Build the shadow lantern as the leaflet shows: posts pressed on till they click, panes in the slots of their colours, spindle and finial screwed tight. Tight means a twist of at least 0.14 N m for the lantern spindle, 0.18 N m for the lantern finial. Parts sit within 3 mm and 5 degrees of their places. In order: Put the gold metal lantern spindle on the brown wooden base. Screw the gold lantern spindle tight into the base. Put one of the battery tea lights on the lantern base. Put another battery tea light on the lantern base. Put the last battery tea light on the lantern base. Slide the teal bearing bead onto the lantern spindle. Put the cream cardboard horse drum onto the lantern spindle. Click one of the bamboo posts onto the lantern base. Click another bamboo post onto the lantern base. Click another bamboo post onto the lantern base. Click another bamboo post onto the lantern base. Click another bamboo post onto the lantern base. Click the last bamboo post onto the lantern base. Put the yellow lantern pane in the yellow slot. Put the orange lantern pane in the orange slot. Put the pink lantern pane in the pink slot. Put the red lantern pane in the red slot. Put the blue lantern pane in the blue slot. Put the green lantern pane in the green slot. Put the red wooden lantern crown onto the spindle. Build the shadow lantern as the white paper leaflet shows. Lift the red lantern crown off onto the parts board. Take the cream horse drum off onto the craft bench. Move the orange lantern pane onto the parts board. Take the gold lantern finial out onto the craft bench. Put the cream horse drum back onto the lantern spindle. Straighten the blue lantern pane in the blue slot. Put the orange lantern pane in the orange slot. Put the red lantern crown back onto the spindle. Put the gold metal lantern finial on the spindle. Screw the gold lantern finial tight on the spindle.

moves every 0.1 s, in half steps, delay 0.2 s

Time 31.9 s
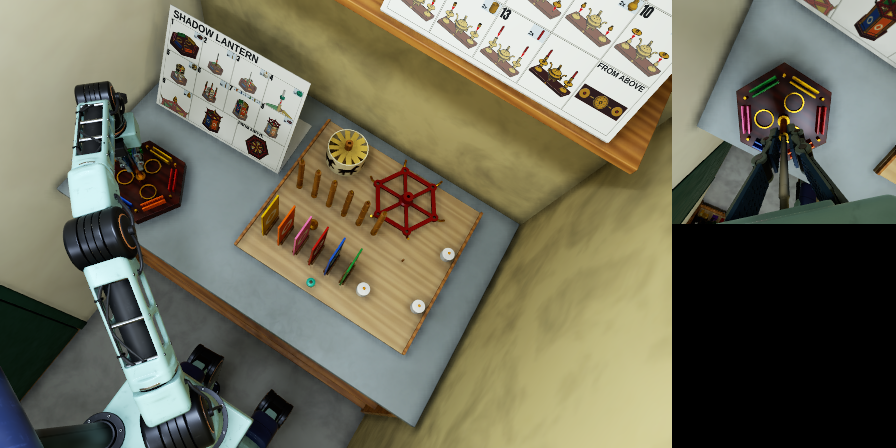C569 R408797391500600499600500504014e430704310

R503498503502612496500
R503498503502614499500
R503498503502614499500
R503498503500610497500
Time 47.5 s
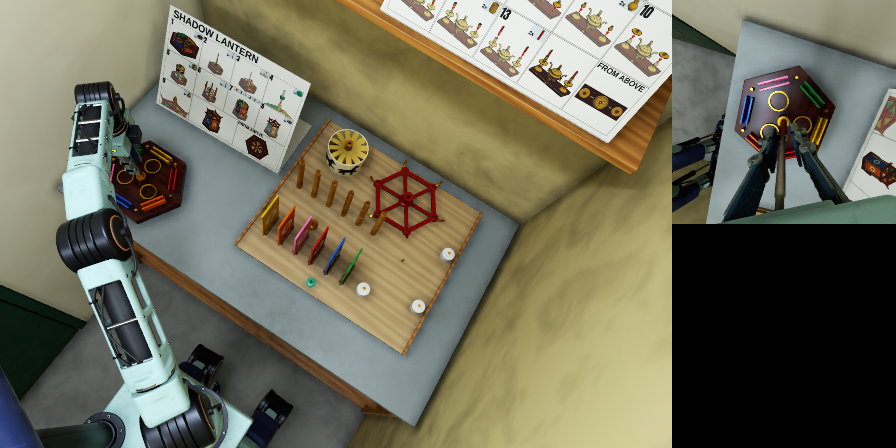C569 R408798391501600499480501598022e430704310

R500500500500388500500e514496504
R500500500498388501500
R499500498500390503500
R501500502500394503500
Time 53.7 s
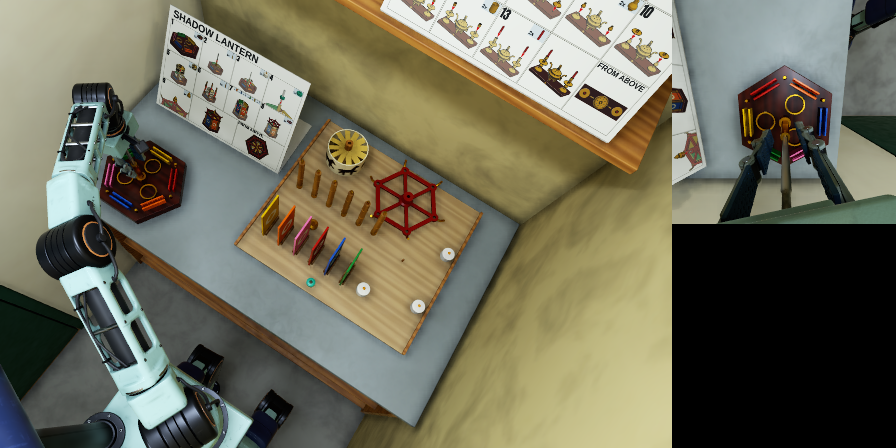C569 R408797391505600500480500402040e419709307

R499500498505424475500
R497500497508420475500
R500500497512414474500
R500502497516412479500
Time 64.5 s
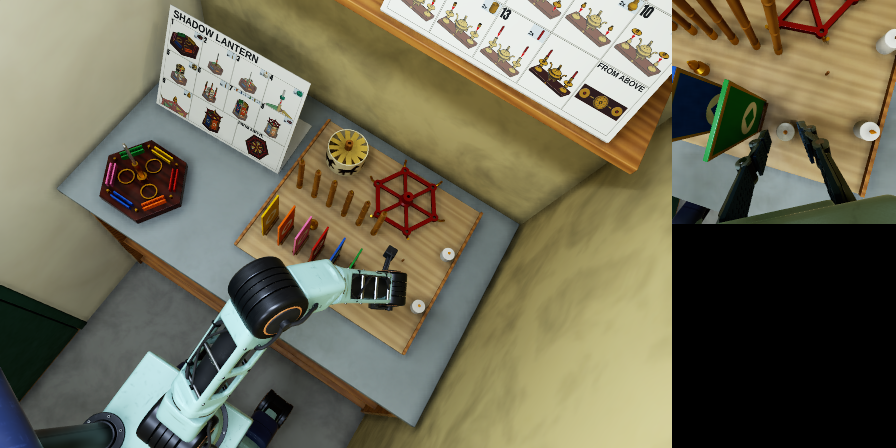C569 R560811319501597524600500496048e501680284

R500528500
hold
hold
R500500500500500500460
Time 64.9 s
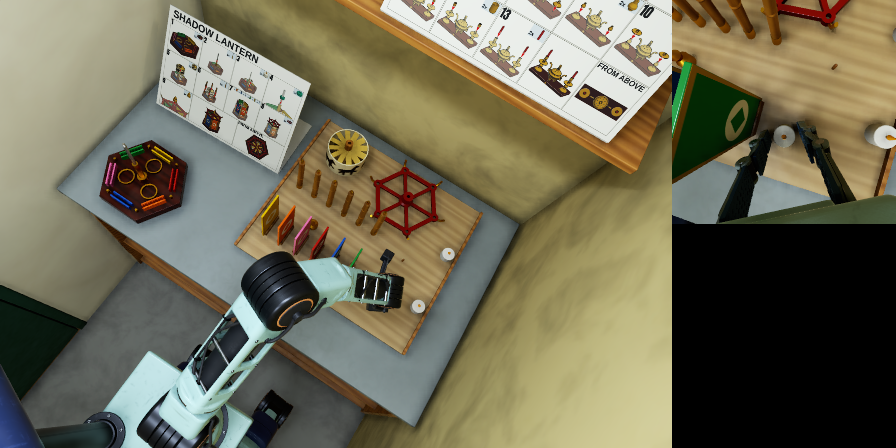C569 R560817319501597524600500497048e504683286

R500500500500500500460
R500500500500500500460
R500500500500500500462
hold
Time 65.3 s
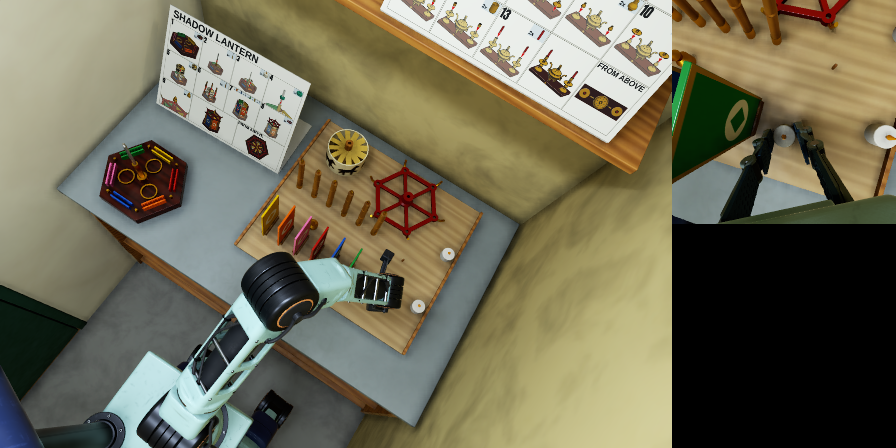C569 R560817319501597524600500497035e504683286

hold
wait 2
R500464500
R500426500
R497394500
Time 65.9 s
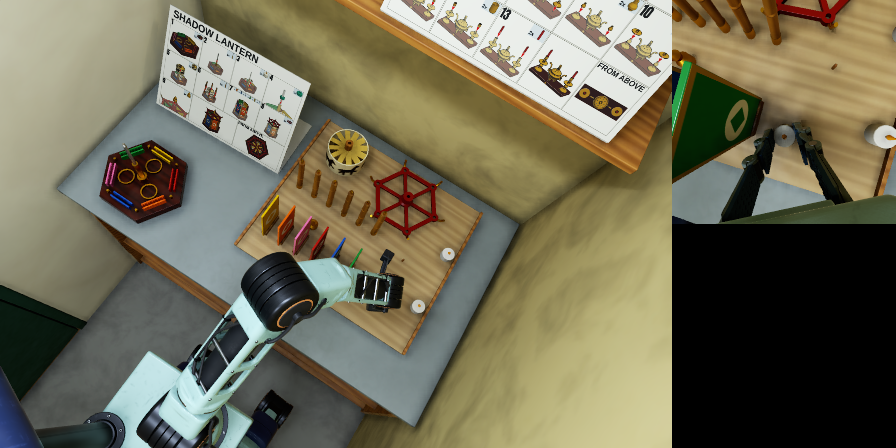C569 R560814319501597524600500497034e503682285

R498376501
R498368501
R493376504e449462465
R478392511
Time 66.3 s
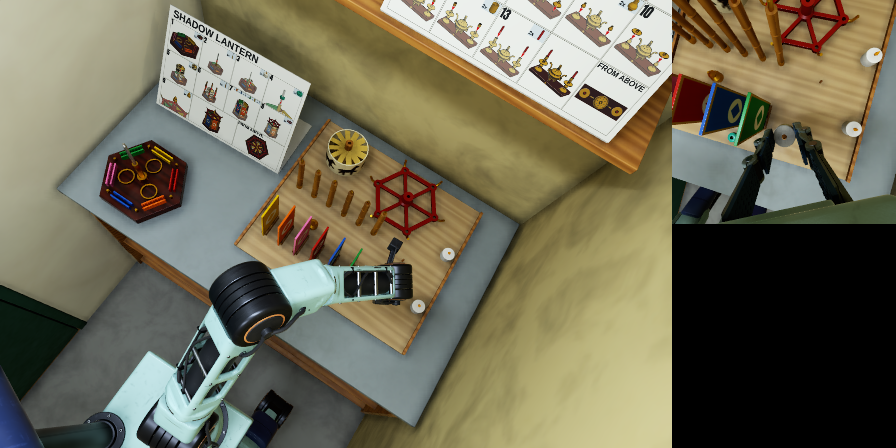C569 R560788319502597524600499497034e491671277

R460412518
R438440526
R419464535
R399490545
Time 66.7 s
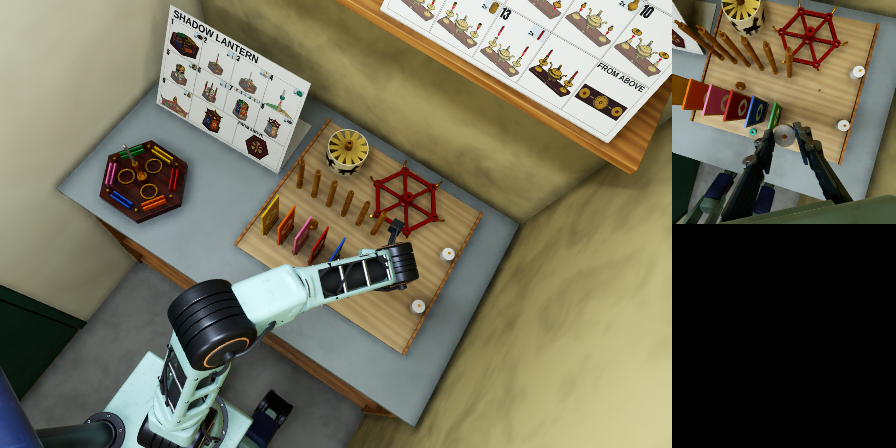C569 R551769323501597524600499497034e480664269

R385506551
R378514552
R377516553
R378516552
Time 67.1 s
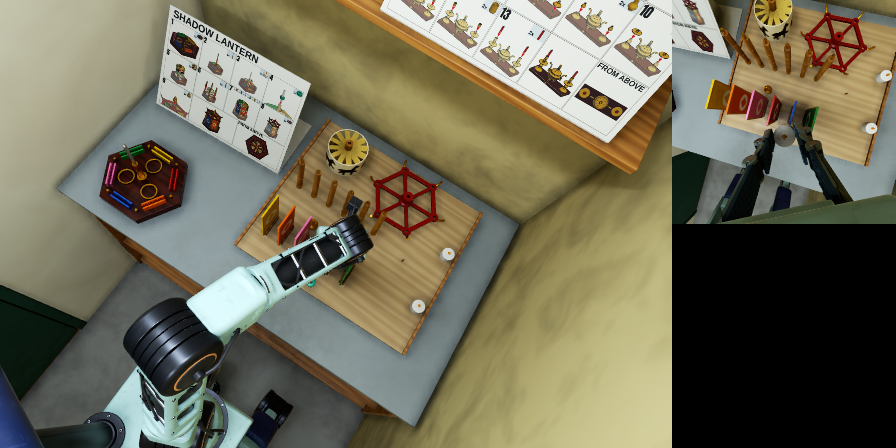C569 R526769333502597524600499497034e470660262

R377516553
R377516553
R378516552e465504517
R378516552
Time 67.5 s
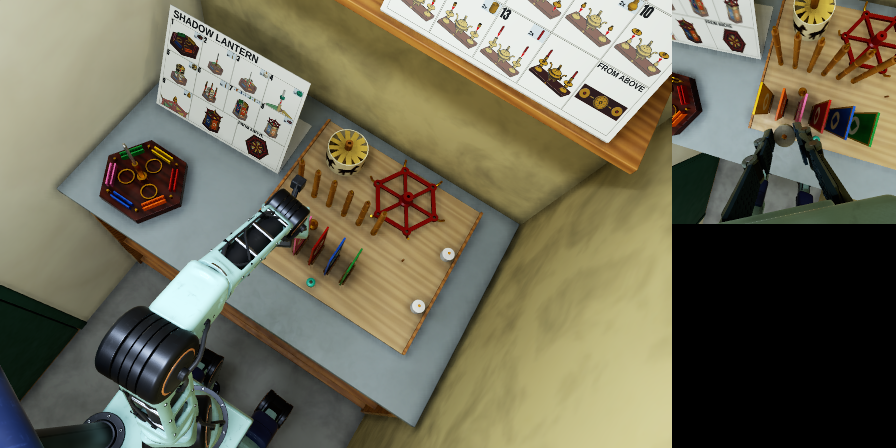C569 R499773345501597524600499497034e464659261

R380516553500500500500
R380516553
R381516552
R377516553
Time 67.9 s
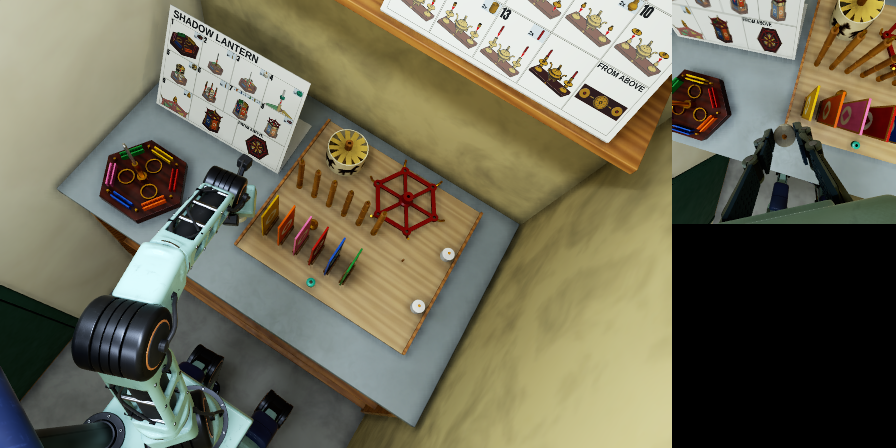C569 R472776357502597524600499497034e455661268

R378516552
R378516552
R381518552e439534539
R385520551
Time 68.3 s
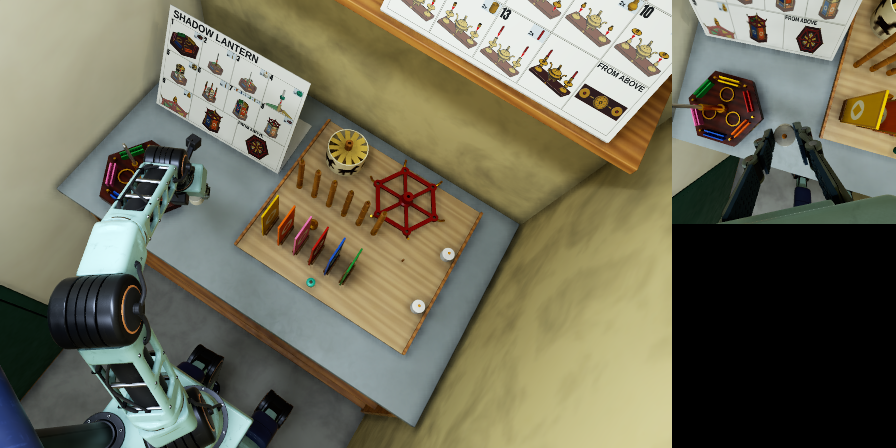C569 R444780368501597523600499497034e444667277

R393524547
R410530540
R431538530
R454546521
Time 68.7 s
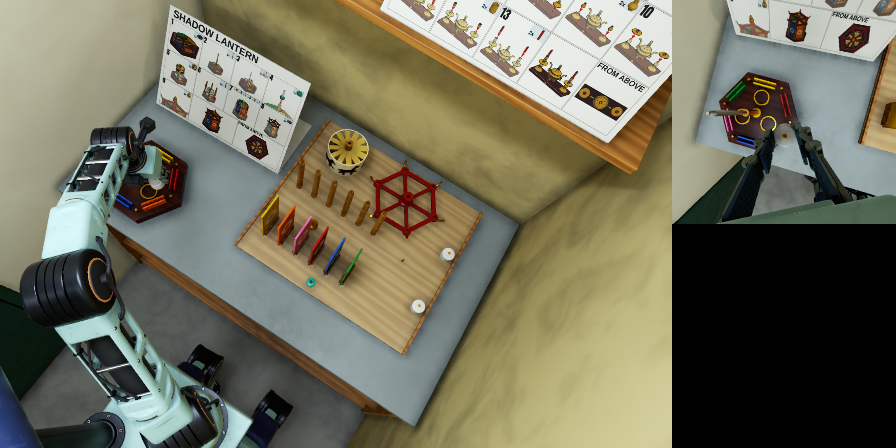C569 R420785378501597523600499497034e431676285

R472554513
R487562506
R497564503
R502560499
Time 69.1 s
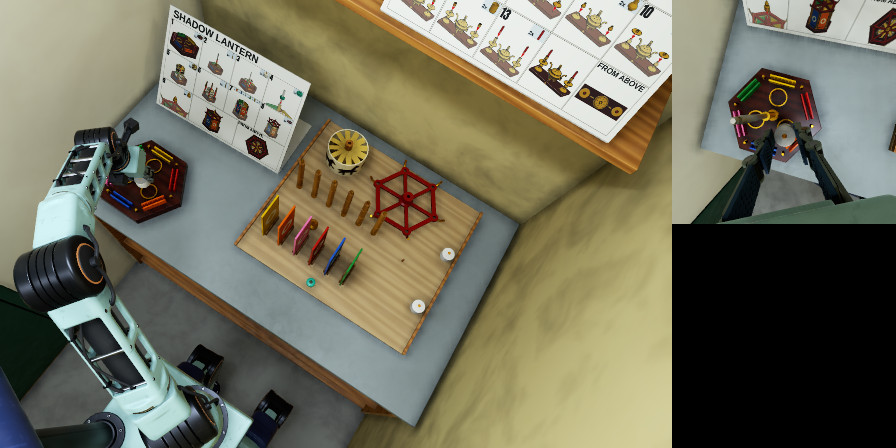C569 R413797382501597524600500497034e426684291

R502548499
R502526499
R502508499
hold
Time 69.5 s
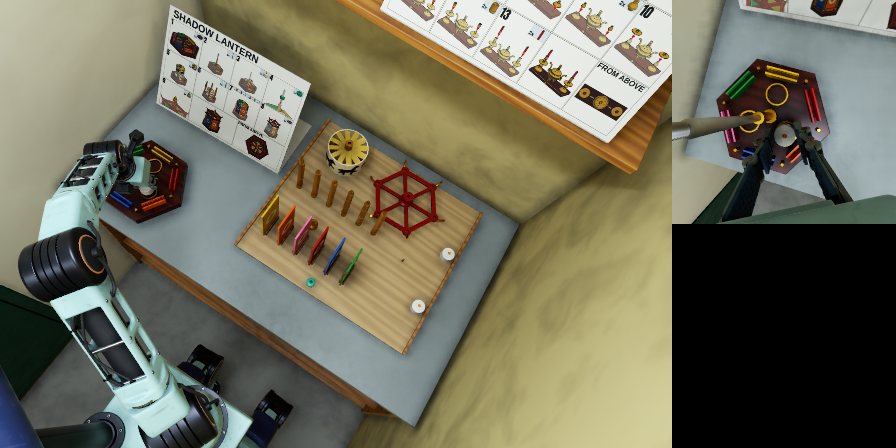C569 R413808382501597524600500497034e425688295

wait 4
R500502500
R500506500
R500510500501500502500
R500510500
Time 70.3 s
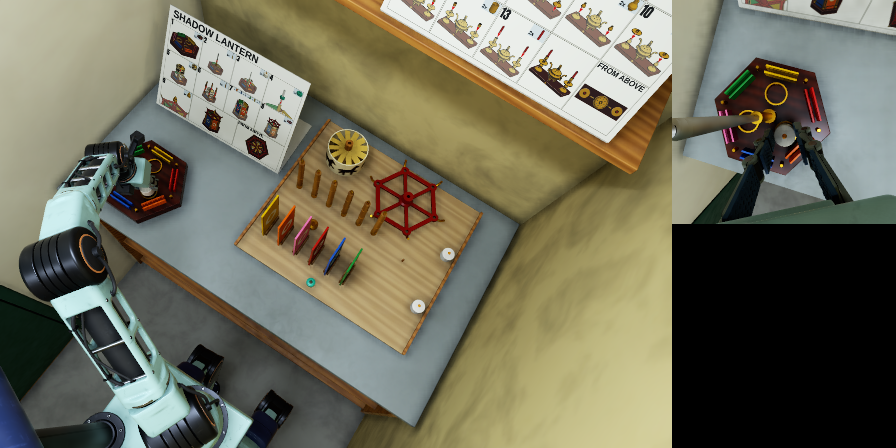C569 R413808381501597524600500497034e425688295

R502508499
R500508500
R500510500
R500510500
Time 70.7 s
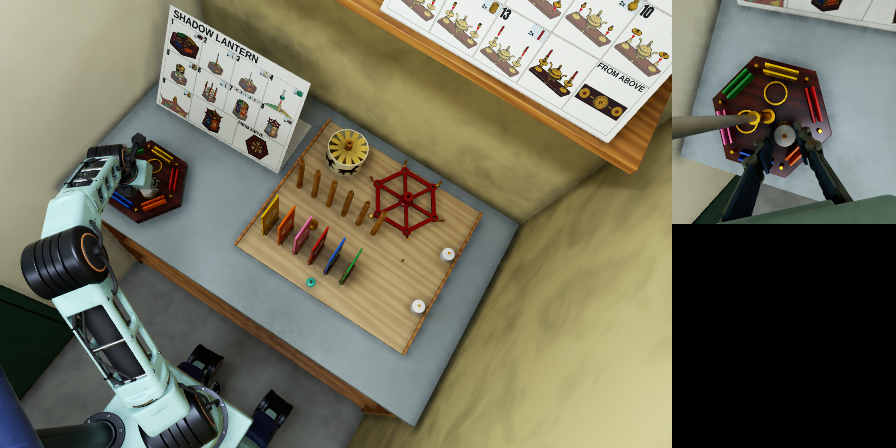C569 R413810381500597524600501497034e425689296

R500508500
hold
hold
R500504500500500500514
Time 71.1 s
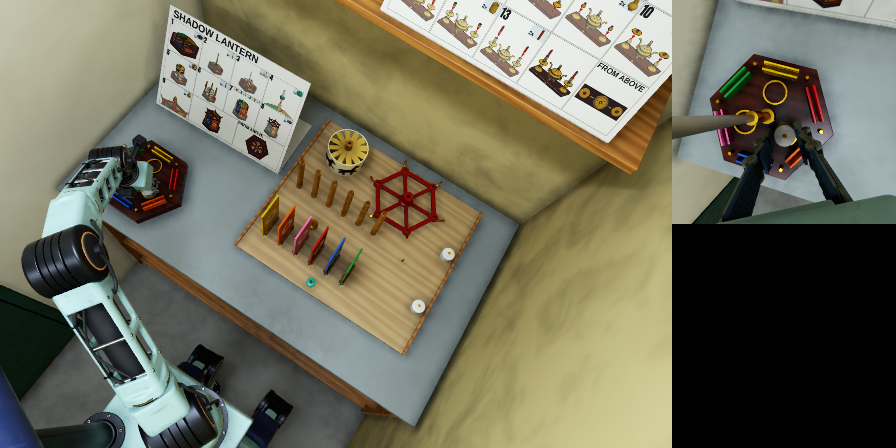C569 R413811381500597525600501497034e425689297

R500504500500500500510
hold
R500500500
hold
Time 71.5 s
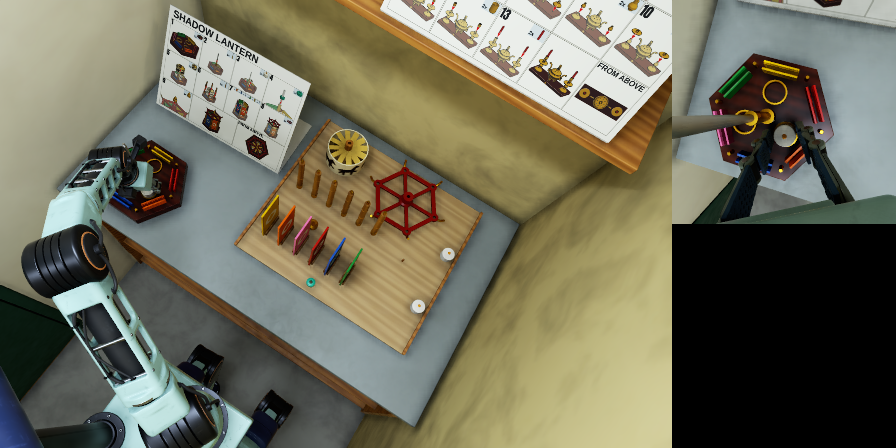C569 R413812382500597525600501497044e425689297

hold
hold
R500468500
R500432500
R503404497
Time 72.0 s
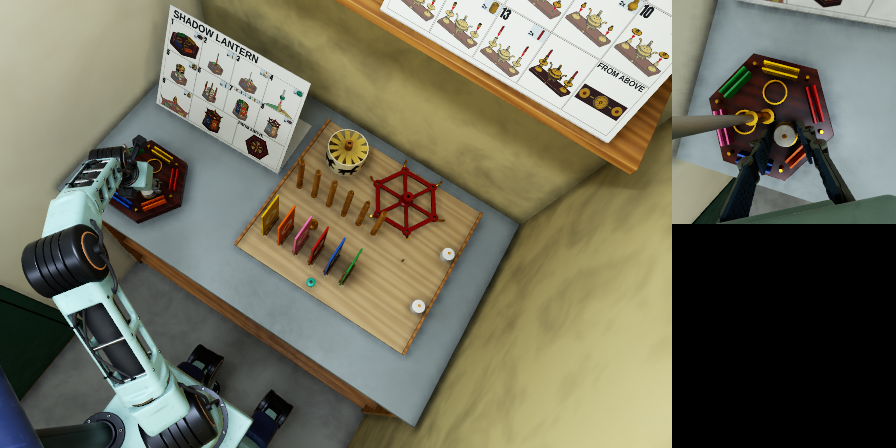C569 R413809382500597524600501497044e425688296

R509392495e513456457
R525396492499498498500
R541414483499494498504
R564436477500492500500
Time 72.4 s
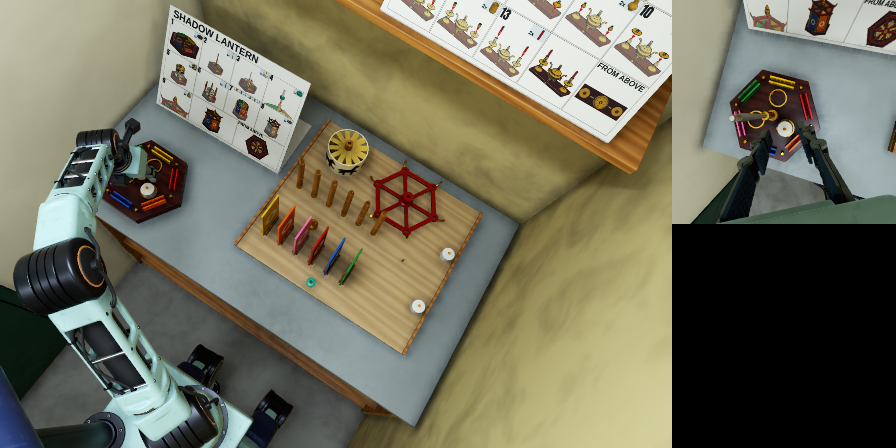C569 R416787380500597525600501497044e429678287

R580456468500490500500
R598478461499488498500
R610492456497488500500
R617498452498486501500
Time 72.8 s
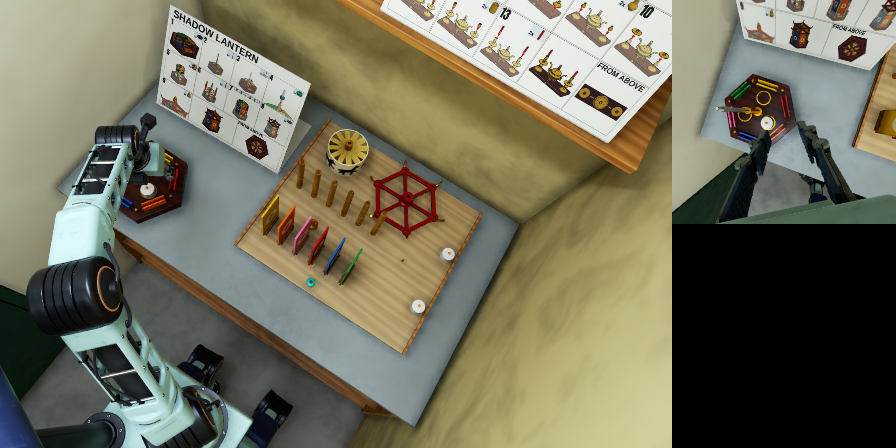C569 R433777374498597525600500505048e441669278

R620500452500486500500
R621502451499486498500
R623502450499484498500
R623502450499484498500
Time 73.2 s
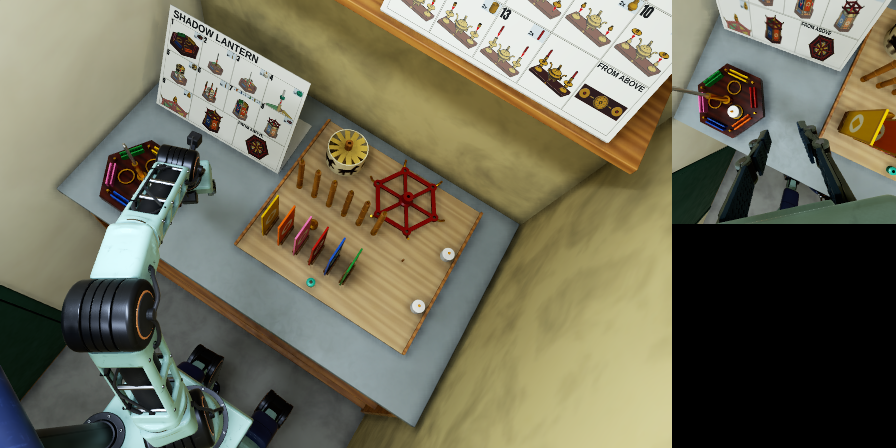C569 R459777363496597525599500516048e454663272

R621502451499486498500e535494486
R617502452497486500500e530498492
R620502452500484500500e534500497
R618502454500486500500
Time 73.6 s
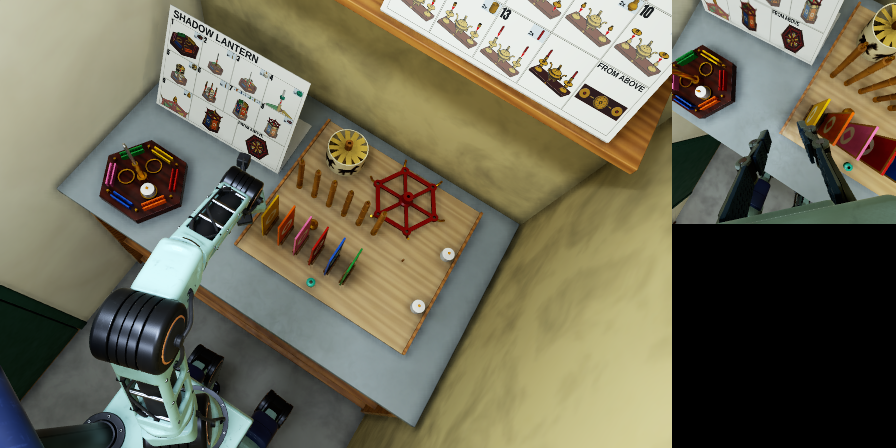C569 R486777352493597524596500527048e463661268

R616502454499486498500
R620502452499484498500
R623500453499484498500
R623502450499486498500
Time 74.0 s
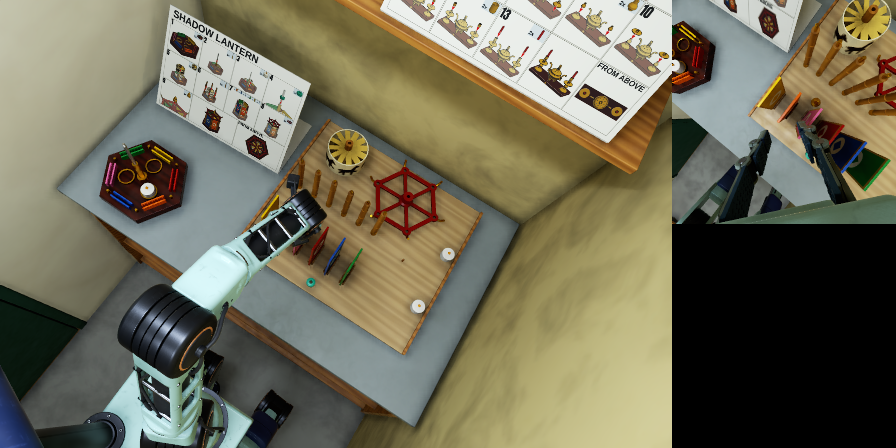C569 R513777342490597523592501538048e472663269

R616502454502486499500
R618502454502486499500
R618502454499486498500
R618502454499486498500e565534521
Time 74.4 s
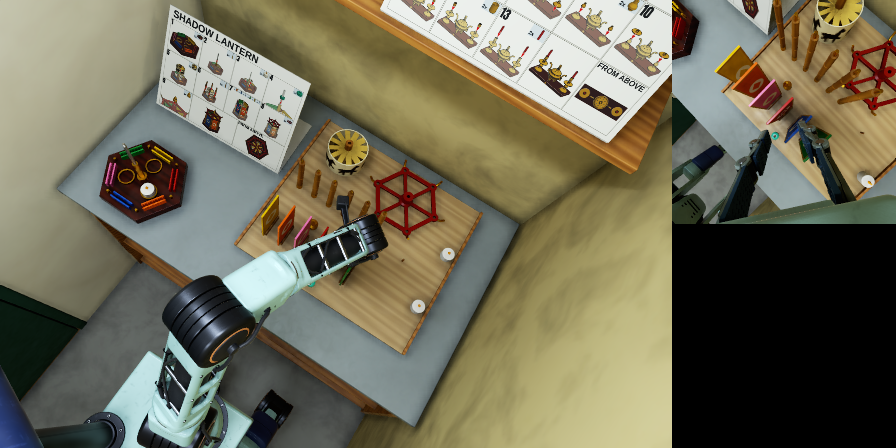C569 R540778331488597522587500549048e485667273

R621502451502486499500e571540518
R620502452502486499500
R623502453500486497500
R616508454502486499500
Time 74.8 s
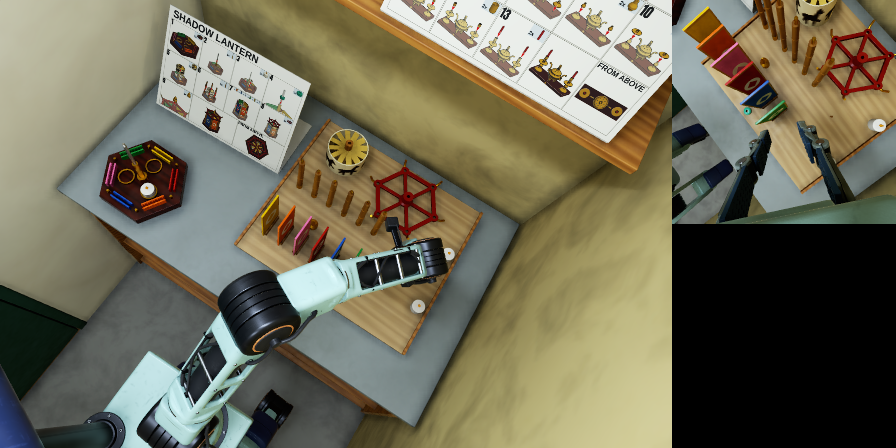C569 R567778321485597520581500558048e502676277

R604516458502488499500
R585526467500490497500
R567538474500492497500
R548552482500494500500
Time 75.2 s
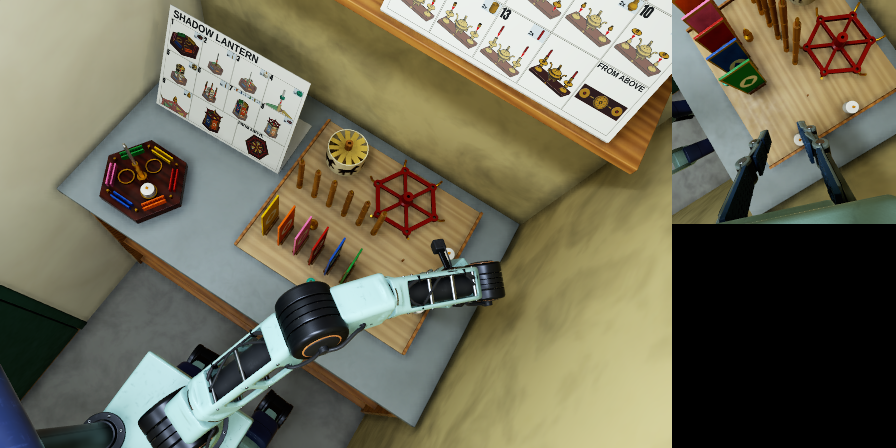C569 R590781312484597518575500566048e520689276

R532566488e532544507
R515576495500500497500e518532511
R504582499e513528510
R499572498e513526510
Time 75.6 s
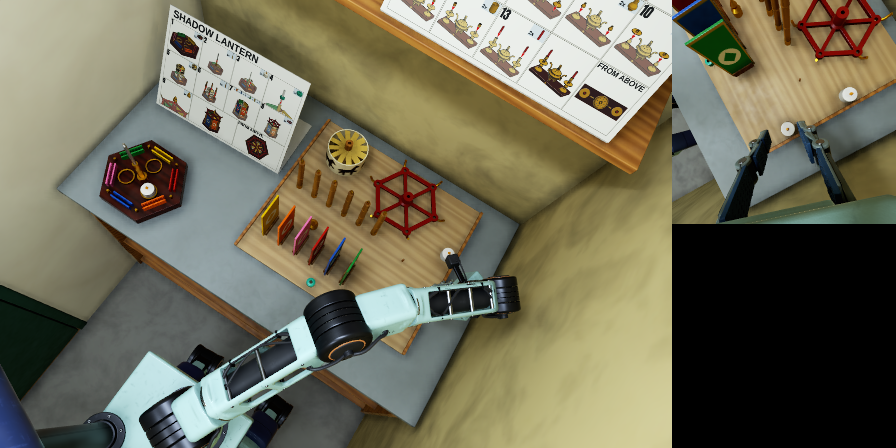C569 R597795309483597518573500568048e528699277

R500552500
R500526500
hold
R500500500
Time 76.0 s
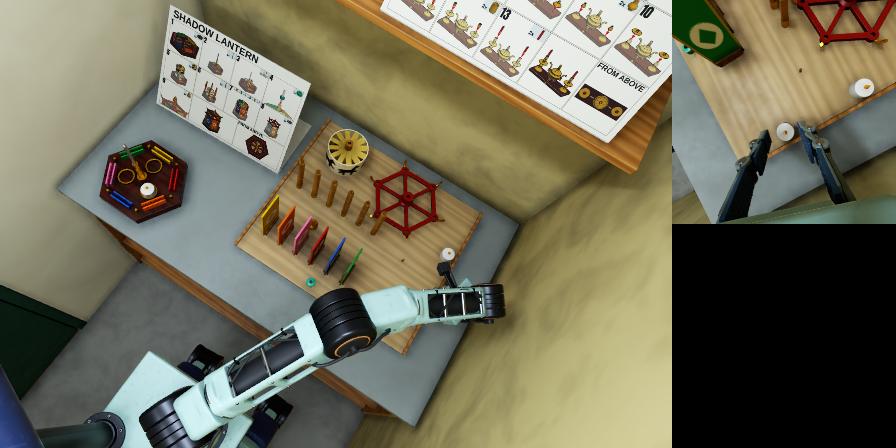C569 R597807309484597518573500568048e530704278

hold
hold
hold
hold
R500522500
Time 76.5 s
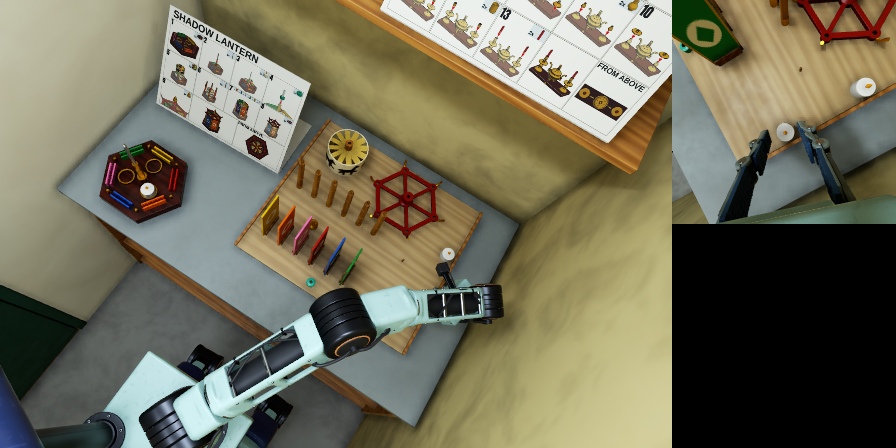C569 R597807309484597518573500568048e530704278

R499542498500498500500
R499548498
R500542500
R500524500
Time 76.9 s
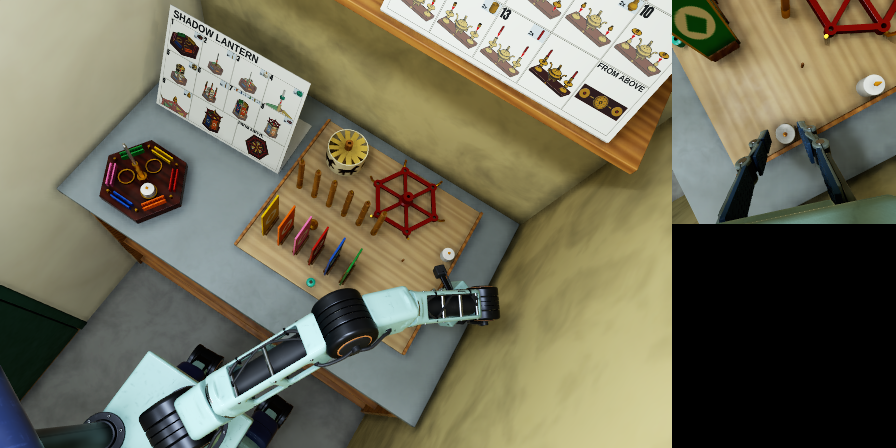C569 R597814308484597518573500569048e532707278

R500508500
hold
R500500500500500500460
R500500500500500500460
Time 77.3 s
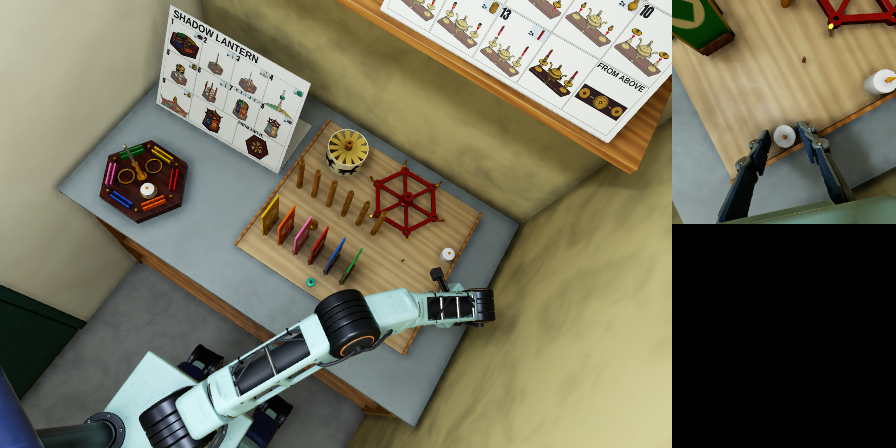C569 R597817308484597518573500569048e533709278

R500500500500500500460
R500500500500500500462
hold
hold
